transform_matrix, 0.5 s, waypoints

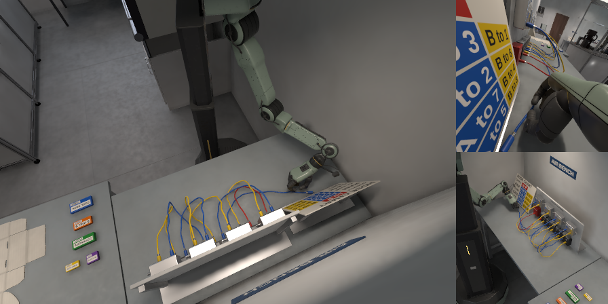R 328 -520 890, -5 -35 -94, -99 -9 9, 4, tips 22 39 128, 24 74 131, 8 52 89, -13 49 79. Base. Camera -51 -854 1968, 4 48 -87, 99 -10 -1
matrix: 0.113 -0.992 -0.053 0.328 -0.934 -0.088 -0.347 -0.520 0.339 0.088 -0.937 0.890; gripper: 0.004; thumb: 0.022 0.039 0.128; index: 0.024 0.074 0.131; middle: 0.008 0.052 0.089; ring: -0.013 0.049 0.079
base: 0.000 0.000 0.000

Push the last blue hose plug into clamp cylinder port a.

matrix: 0.113 -0.992 -0.052 0.327 -0.934 -0.088 -0.346 -0.540 0.339 0.087 -0.937 0.863; gripper: 0.005; ring: -0.013 0.048 0.079
base: 0.000 0.000 0.001
